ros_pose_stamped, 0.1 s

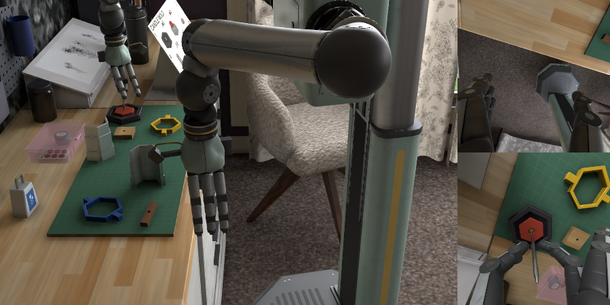R 539 -521 106, -2 7 -100, -31 95 7, 15, tips 0 -18 145, 23 99 132, 0 15 146, -23 103 129. L 379 340 215, 0 0 -100, 0 -100 0, 126, tips 0 76 145, 23 -74 147, 0 -74 147, -23 -74 147. Base. Camera 470 1270 841, -13 -86 -49, -99 17 -3
right_pose: {position: {x: 0.5390, y: -0.5210, z: 0.1064}, orientation: {x: 0.155, y: -0.987, z: -0.034, w: 0.003}}
right_gripper: {position: 0.0153}
right_thumb: {thumb_x: 0.0000, thumb_y: -0.0176, thumb_z: 0.1447}
right_index: {index_x: 0.0230, index_y: 0.0994, index_z: 0.1321}
right_middle: {middle_x: 0.0000, middle_y: 0.0154, middle_z: 0.1464}
right_ring: {ring_x: -0.0230, ring_y: 0.1025, ring_z: 0.1290}
left_pose: {position: {x: 0.3787, y: 0.3401, z: 0.2154}, orientation: {x: -1.000, y: 0.000, z: 0.002, w: 0.001}}
left_gripper: {position: 0.1261}
left_thumb: {thumb_x: 0.0000, thumb_y: 0.0757, thumb_z: 0.1449}
left_index: {index_x: 0.0230, index_y: -0.0741, index_z: 0.1465}
left_middle: {middle_x: 0.0000, middle_y: -0.0741, middle_z: 0.1465}
left_ring: {ring_x: -0.0230, ring_y: -0.0741, ring_z: 0.1465}
base: {forward: 0.0000, left: 0.0000, turn_left: 0.000}

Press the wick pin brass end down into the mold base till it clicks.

right_pose: {position: {x: 0.5387, y: -0.5217, z: 0.1074}, orientation: {x: 0.156, y: -0.987, z: -0.034, w: 0.003}}
right_gripper: {position: 0.0122}
right_thumb: {thumb_x: 0.0000, thumb_y: -0.0146, thumb_z: 0.1447}
right_index: {index_x: 0.0230, index_y: 0.1022, index_z: 0.1293}
right_middle: {middle_x: 0.0000, middle_y: 0.0124, middle_z: 0.1464}
right_ring: {ring_x: -0.0230, ring_y: 0.1028, ring_z: 0.1287}
left_pose: {position: {x: 0.3786, y: 0.3401, z: 0.2154}, orientation: {x: -1.000, y: 0.000, z: 0.001, w: 0.000}}
base: {forward: 0.0001, left: 0.0000, turn_left: 0.000}
